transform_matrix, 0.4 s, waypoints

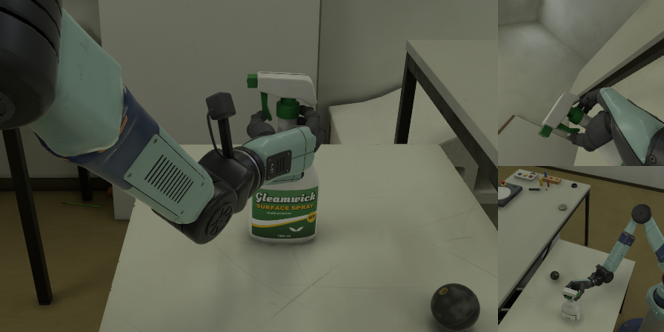R 556 -140 927, 71 71 0, 71 -71 -3, 41, tips 13 19 124, 23 75 125, 6 74 125, -10 40 59, -21 39 53. Camera -34 -636 1268, 64 60 -48, 69 -72 1
matrix: 0.021 0.708 0.706 0.556 -0.021 -0.706 0.708 -0.140 1.000 -0.030 0.000 0.927; gripper: 0.041; thumb: 0.013 0.019 0.124; index: 0.023 0.075 0.125; middle: 0.006 0.074 0.125; ring: -0.010 0.040 0.059; little: -0.021 0.039 0.053

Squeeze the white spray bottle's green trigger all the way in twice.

matrix: 0.024 0.707 0.707 0.556 -0.024 -0.706 0.708 -0.142 0.999 -0.034 0.000 0.927; gripper: 0.030; middle: 0.005 0.074 0.125; ring: -0.010 0.041 0.057; little: -0.021 0.040 0.052
